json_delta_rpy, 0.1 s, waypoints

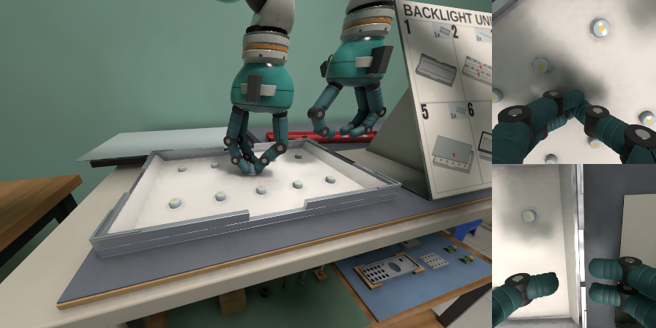R 433 -262 890, -1 -1 -100, 1 -100 1, 24, tips 0 -21 129, 12 20 130, -12 20 130. L 433 -101 856, 0 6 -100, -57 -82 -5, 0, tips 0 6 145, 12 1 144, -12 -13 147. Base. Head -14 26. Camera 190 -23 979, 87 -22 -44, -25 -97 0

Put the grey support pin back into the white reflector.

{"right": {"position": {"x": 0.0, "y": 0.0, "z": 0.1}, "rotation": {"roll": 0.2, "pitch": 0.5, "yaw": 0.0}, "thumb": {"thumb_x": 0.0, "thumb_y": 0.0, "thumb_z": 0.4}, "index": {"index_x": 0.0, "index_y": 0.3, "index_z": 0.1}, "middle": {"middle_x": 0.0, "middle_y": 0.2, "middle_z": -0.1}}, "left": {"position": {"x": 0.0, "y": 0.0, "z": -2.9}, "rotation": {"roll": 0.0, "pitch": 0.1, "yaw": -0.5}, "thumb": {"thumb_x": 0.0, "thumb_y": -12.8, "thumb_z": -6.0}, "index": {"index_x": 0.0, "index_y": 8.0, "index_z": -4.0}, "middle": {"middle_x": 0.0, "middle_y": 15.9, "middle_z": -6.9}}, "base": {"forward": 0.4, "left": 0.2, "turn_left": 0.0}, "head": {"pan": 0.3, "tilt": -0.1}}
